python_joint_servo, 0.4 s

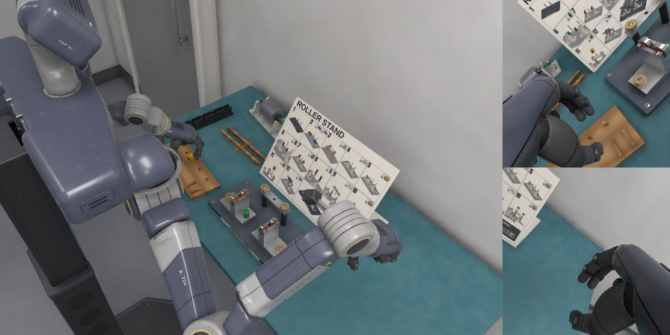R joints 96 70 -49 95 78 -94 -13, 370 -520 368, 0 0 -100, 100 0 0, 37, tips 15 21 124, 24 73 125, 6 73 125, -10 40 66, -22 39 60. L joints 94 32 -126 136 8 -81 30, 333 127 173, 0 0 -100, -97 26 0, 36, tips 15 -21 124, 24 -72 125, 7 -73 126, -10 -40 66, -21 -39 59. Torso joints 735. Base. Camera -109 -775 1130, 42 56 -71, 79 -61 0
right.servo_j([1.682, 1.215, -0.857, 1.652, 1.361, -1.641, -0.235])
right.gripper.move(0.037)
right.move_thumb(0.015, 0.021, 0.124)
right.move_index(0.024, 0.073, 0.125)
right.move_middle(0.006, 0.073, 0.125)
right.move_ring(-0.010, 0.040, 0.066)
right.move_little(-0.022, 0.039, 0.060)
left.servo_j([1.648, 0.559, -2.201, 2.370, 0.142, -1.414, 0.531])
left.gripper.move(0.036)
left.move_thumb(0.015, -0.021, 0.124)
left.move_index(0.024, -0.072, 0.125)
left.move_middle(0.007, -0.073, 0.126)
left.move_ring(-0.010, -0.040, 0.066)
left.move_little(-0.021, -0.039, 0.059)
torso.move(0.735)
base.move(0.000, 0.000, 0.000)

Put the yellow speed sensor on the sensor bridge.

right.servo_j([1.682, 1.214, -0.858, 1.653, 1.360, -1.640, -0.235])
right.move_middle(0.007, 0.072, 0.125)
right.move_ring(-0.010, 0.041, 0.066)
right.move_little(-0.021, 0.039, 0.060)
left.servo_j([1.612, 0.749, -2.078, 2.300, 0.444, -1.207, 0.361])
left.gripper.move(0.037)
left.move_thumb(0.015, -0.021, 0.125)
base.move(0.000, 0.000, -0.001)
